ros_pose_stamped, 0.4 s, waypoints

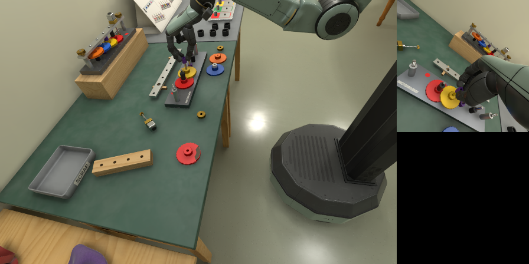R 687 40 924, 5 0 -100, 100 -2 5, 8, tips 21 44 149, 31 71 149, 8 70 149, -13 52 68. Base. Camera 448 664 1310, 24 -58 -78, -97 -20 -15
pose: {position: {x: 0.6871, y: 0.0405, z: 0.9242}, orientation: {x: 0.715, y: 0.699, z: 0.019, w: 0.018}}
gripper: {position: 0.0078}
thumb: {thumb_x: 0.0207, thumb_y: 0.0435, thumb_z: 0.1486}
index: {index_x: 0.0308, index_y: 0.0713, index_z: 0.1494}
middle: {middle_x: 0.0083, middle_y: 0.0696, middle_z: 0.1494}
ring: {ring_x: -0.0134, ring_y: 0.0519, ring_z: 0.0677}
base: {forward: 0.0000, left: 0.0000, turn_left: 0.000}

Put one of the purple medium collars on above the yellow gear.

pose: {position: {x: 0.6865, y: 0.0413, z: 0.9194}, orientation: {x: 0.715, y: 0.699, z: 0.019, w: 0.018}}
gripper: {position: 0.0000}
thumb: {thumb_x: 0.0226, thumb_y: 0.0517, thumb_z: 0.1464}
index: {index_x: 0.0299, index_y: 0.0670, index_z: 0.1480}
middle: {middle_x: 0.0081, middle_y: 0.0666, middle_z: 0.1486}
ring: {ring_x: -0.0134, ring_y: 0.0520, ring_z: 0.0677}
base: {forward: 0.0001, left: 0.0000, turn_left: 0.000}
